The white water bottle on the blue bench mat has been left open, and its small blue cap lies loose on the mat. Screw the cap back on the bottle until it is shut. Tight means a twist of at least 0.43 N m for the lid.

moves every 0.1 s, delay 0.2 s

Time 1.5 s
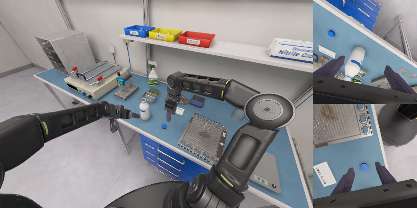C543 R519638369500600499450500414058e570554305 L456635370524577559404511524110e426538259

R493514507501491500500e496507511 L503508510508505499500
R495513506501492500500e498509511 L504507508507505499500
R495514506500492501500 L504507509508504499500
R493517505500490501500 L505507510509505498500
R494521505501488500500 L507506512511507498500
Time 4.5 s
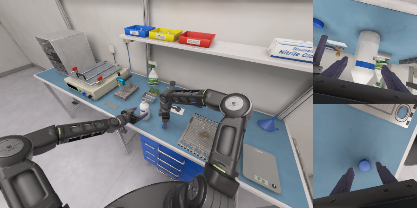C543 R512670377500600500498500400061e568570322 L472652397549542577415500553092e392582291

R500508499 L510508516
R500506499 L508506511
R500503499 L504504506500500500504
hold
hold
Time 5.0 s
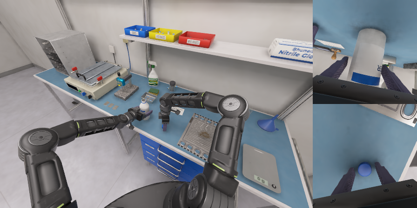C543 R512676377500600500499500400056e568573323 L479658407548542577415500553086e398588299

R500499499500501500466 L499498499501500500472
hold
R500499499500500500500 L500499499
hold
hold
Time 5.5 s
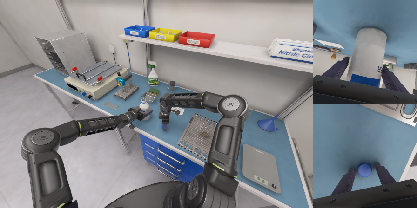C543 R512676377500600500498500400056e568573324 L479658408548542577415500553083e398588299

hold
hold
hold
hold
hold
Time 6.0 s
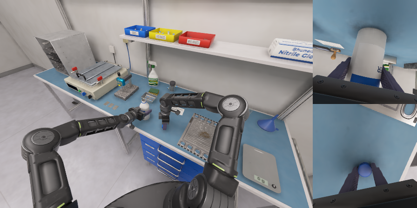C543 R512676377500600500499500400034e569573323 L479658408548542577415500553071e398588299

R499488498500497500500 L500496498
R498476498500494500500 L500493498
R496465498500489500500 L501488497
R494458497500485500500 L503487494
R492454496500483500500e492481488 L505488490
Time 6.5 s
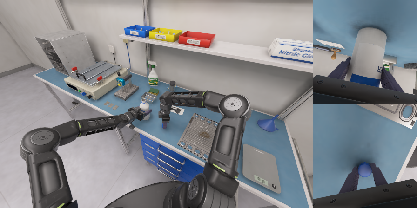C543 R511669376500600500505500400034e568569321 L479656407548542577415500553071e398586298

R491453496500482500500e485476486 L508490486
R489452496500483500500e481474485 L510493483
R489452496500483500500e480476485 L511497480
R490452496500483499500e481480486 L511499479
R490454496500483499500e482484489 L512499480
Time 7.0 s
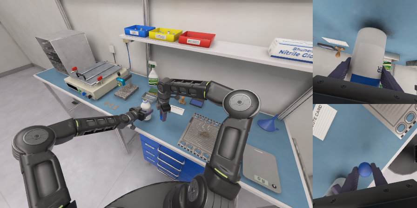C543 R507643375500600500537501407034e561555312 L483652401548542577415500553071e399580296

R491464496500487500500e486489492 L510499484
R493476497500491500500e488493495 L506499488
R494481497499492500500e483491493 L505499490
R493482497499492500500e476486488 L505499491
R489483496501491500500e474487487 L507499488
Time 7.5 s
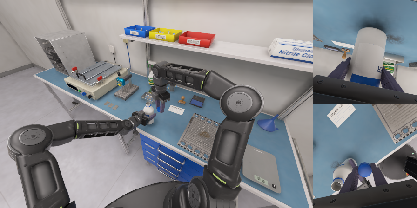C543 R502624374500600500560500420034e553548306 L488652392548542577415500553071e399578295

R482487493501487500500e477492491 L509499484
R481493493501484500500e483496497 L510499482
R488499496500483499500e491499501 L510499483
R496503498500483500500e497501503 L510499484
R499504498500482501500 L508499486
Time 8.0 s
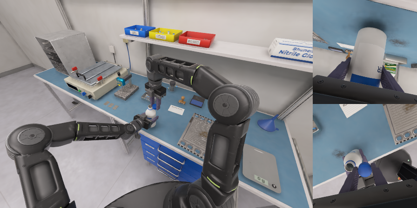C543 R494618372500600500577500436034e543544302 L492653385548542577415500553071e400576295

R500505498500482500500 L507499488
R500505499500483500500 L506499489
R500504499500486500500 L505499491
R500503499501490500500 L503498493
R500502499501494500500 L502498495
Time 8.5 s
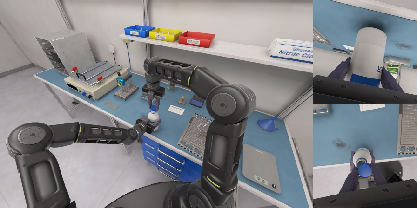C543 R493620371500600500594500465034e543545303 L496653378548542577415500553071e402575295

hold
hold
L500499499
hold
R500500499
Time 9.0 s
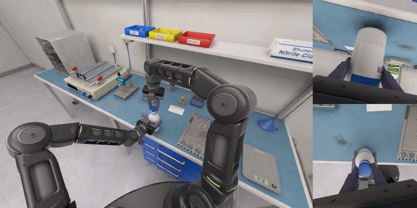C543 R493621371500600500596500472034e543545303 L497653377548542577415500553071e402575295

R500502498
R500504498
R500504499
R500505499
R500505499
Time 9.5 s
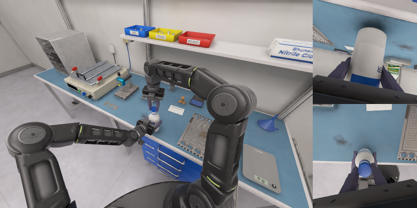C543 R493623371500600500596500472034e543545303 L497653377548542577415500553071e402575295

R500504499
R500504499
R500505499
R500505499
R500504498
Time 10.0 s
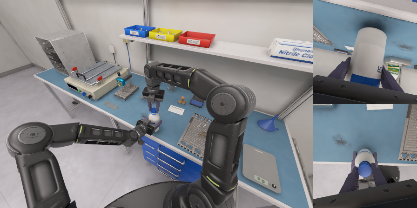C543 R493626371500600500596500472034e543545304 L497653377548542577415500553071e402575295

R501504499
R501505499
hold
R500498499 L500498499
hold
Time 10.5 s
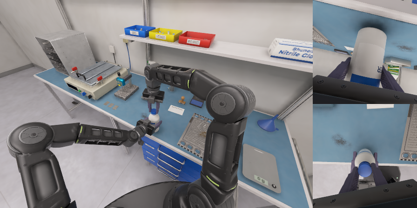C543 R493627371499600500596501472034e544545304 L497654377548542577415500553071e402575295

R500499498
hold
hold
hold
R500500499500515499500
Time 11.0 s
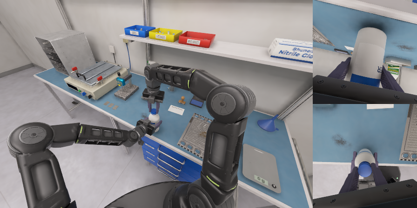C543 R493627371500600501596501472034e544545304 L497653377548542577415500553071e402575295

R500500499500532499500
R500499499500543499500
R501499499500550500500
R501499498500554500500
R501499498500555499500
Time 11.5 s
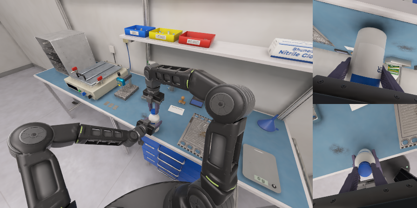C543 R493627371500600500570500429034e542545303 L497654377548542577415501553071e402575295

R500500499499555499500
R500500499499555500500
R500499499500554500500
R501499498500554499500
R500499498499555500500 L500498498
